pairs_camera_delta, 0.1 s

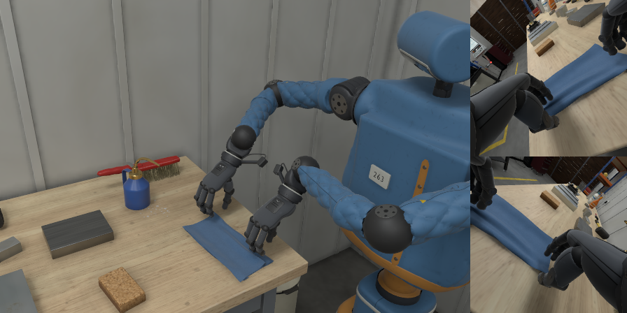R -52 151 1246, -4 89 46, -77 27 -58, 38, tips 17 20 123, 26 74 125, 6 74 124, -15 75 121. L 70 222 1116, -7 88 48, 79 -24 57, 35, tips 17 -21 124, 26 -72 124, 6 -73 124, -15 -72 121. Camera 742, 3 -89 -45

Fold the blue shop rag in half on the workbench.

R: position x=+0 y=+4 z=+2 rotation rx=+0.0 ry=-0.1 rz=-0.1 thumb thumb_x=+0 thumb_y=+0 thumb_z=+0 index index_x=+0 index_y=+0 index_z=+0 ring ring_x=+0 ring_y=+1 ring_z=+0 | L: position x=+0 y=+4 z=+2 rotation rx=+0.0 ry=-0.2 rz=-0.1 grip=-1 thumb thumb_x=+0 thumb_y=+0 thumb_z=-1 index index_x=+0 index_y=+0 index_z=+0 middle middle_x=+0 middle_y=+0 middle_z=+0 ring ring_x=+0 ring_y=+0 ring_z=+0
